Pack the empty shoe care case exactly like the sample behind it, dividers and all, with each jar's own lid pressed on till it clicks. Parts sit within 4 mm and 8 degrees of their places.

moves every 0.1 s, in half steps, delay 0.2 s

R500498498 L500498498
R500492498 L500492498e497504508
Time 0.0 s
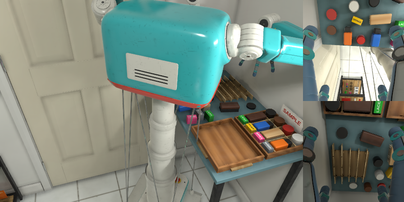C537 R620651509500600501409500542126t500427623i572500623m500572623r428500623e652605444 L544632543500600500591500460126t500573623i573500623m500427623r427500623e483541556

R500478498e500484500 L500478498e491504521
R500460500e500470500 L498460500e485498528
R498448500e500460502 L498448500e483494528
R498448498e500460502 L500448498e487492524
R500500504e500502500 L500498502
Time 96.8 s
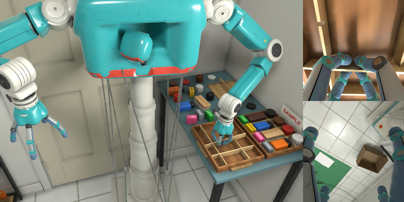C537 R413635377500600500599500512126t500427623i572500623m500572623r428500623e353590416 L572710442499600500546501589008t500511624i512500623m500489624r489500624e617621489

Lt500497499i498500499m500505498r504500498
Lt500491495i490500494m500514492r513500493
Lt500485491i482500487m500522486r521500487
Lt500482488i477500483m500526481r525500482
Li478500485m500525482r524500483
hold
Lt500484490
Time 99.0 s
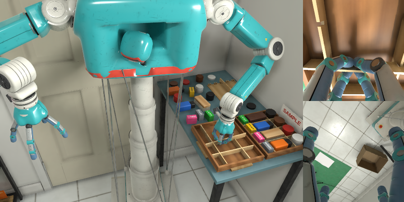C537 R413635377500600500599500512126t500427623i572500623m500572623r428500623e353590416 L572709442497600499547502588003t500508623i508500622m500492623r492500623e618620489

hold
L498496500500500498500
hold
hold
hold
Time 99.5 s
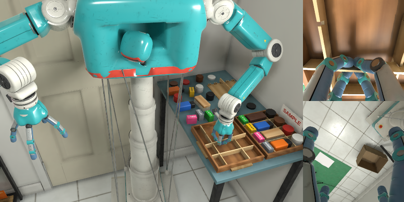C537 R413635377500600500599500512126t500427623i572500623m500572623r428500623e353590416 L572710442499600500546501589003t500508623i508500622m500492623r492500623e617621489

L500496500500502500500
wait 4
L500498502500500502500
L500498502498500504500
L500500502499500506500
L500502502499500506500
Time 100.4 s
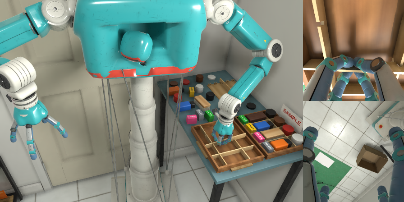C537 R413635377500600500599500512126t500427623i572500623m500572623r428500623e353590416 L572710442498600500547501588003t500508623i508500622m500492623r492500623e617621489

L500504502498500504500
L500506502
L500498500
hold
hold
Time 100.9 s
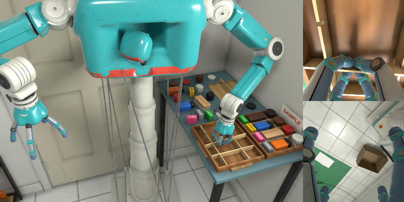C537 R413635377500600500599500512126t500427623i572500623m500572623r428500623e353590416 L572710442495600498547504588003t500508623i509500622m500492623r492500623e617620490

hold
hold
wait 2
L500498502500500502500
L500502502498500502500
L500504502498500502500
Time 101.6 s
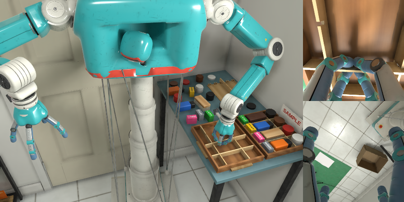C537 R413635377500600500599500512126t500427623i572500623m500572623r428500623e353590416 L572710442494600499547504588003t500508623i509500622m500492623r492500623e618620490

L500504502
L500502502500500502500
L500502502
hold
hold
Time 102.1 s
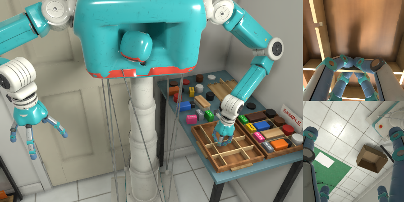C537 R413635377500600500599500512126t500427623i572500623m500572623r428500623e353590416 L572712442492600498547506588003t500508623i509500622m500492623r492500623e618620490

Lt500489493i486501491m499517490r516501490
L500498502t500497499i496500498m500504498r504500498
Lt500501500i501500500m500499500r499500500
L500496502t500502500i502500500m500498500r498500500
Lt500503500i503500500m500497500r497500500
L500492500t500505500i505500500m500494500r494500500
L498480500t500512499i513500500m500487499r487500499
L500468500m500488499
L502468502t500507500i507500501m500492500r492500500
